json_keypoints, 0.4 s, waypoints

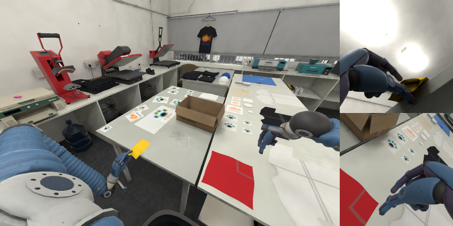R 619 -159 202, -9 9 -99, 99 9 -8, 17, tips 17 18 144, 15 67 142, 6 33 80, -9 31 70. L 373 507 9, 100 -5 8, 8 0 -100, 20, tips 16 -15 144, 15 -64 142, 6 -35 80, -9 -31 71. Camera 77 46 648, 73 41 -54, 49 -87 -1
{"right": {"points": [629.9, -169.7, 321.0, 600.7, -161.0, 203.5, 637.1, -157.7, 200.4], "thumb": [16.9, 18.4, 144.5], "index": [15.1, 66.8, 142.1], "middle": [6.3, 33.3, 80.3], "ring": [-8.7, 31.1, 70.4]}, "left": {"points": [253.3, 512.9, -1.2, 374.4, 506.8, -10.9, 371.0, 506.8, 28.7], "thumb": [15.8, -15.0, 144.4], "index": [15.0, -64.4, 142.2], "middle": [6.0, -35.1, 80.0], "ring": [-8.6, -31.3, 70.8]}}

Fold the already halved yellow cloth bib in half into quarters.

{"right": {"points": [630.0, -169.7, 321.0, 600.0, -161.0, 203.6, 638.1, -157.6, 200.4], "thumb": [15.0, 15.7, 143.9], "index": [15.0, 66.7, 142.7], "middle": [6.6, 34.7, 80.8], "ring": [-8.7, 31.1, 70.5]}, "left": {"points": [253.3, 512.8, -1.1, 373.5, 506.7, -1.0, 371.8, 506.7, 18.9], "thumb": [14.9, -22.0, 144.4], "index": [15.1, -56.5, 142.4], "middle": [7.0, -34.6, 79.9]}}
